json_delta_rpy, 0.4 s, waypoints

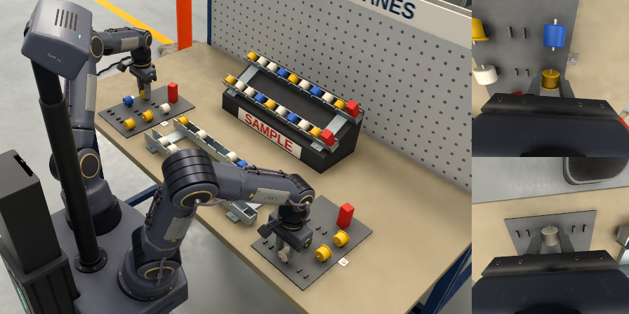R 339 -379 31, 0 -1 -100, 0 100 -1, 33. L 480 485 31, 0 0 -100, 0 100 0, 31. Base. Camera -319 -851 1025, 53 55 -65, 74 -67 4

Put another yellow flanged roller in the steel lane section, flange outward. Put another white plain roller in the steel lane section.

{"right": {"position": {"x": 1.3, "y": 1.2, "z": 23.2}, "grip": 0.00}, "left": {"position": {"x": 0.8, "y": -0.8, "z": 18.1}, "rotation": {"roll": 0.0, "pitch": 0.0, "yaw": -0.5}, "grip": 0.00}, "base": {"forward": 0.0, "left": 0.1, "turn_left": 0.0}}
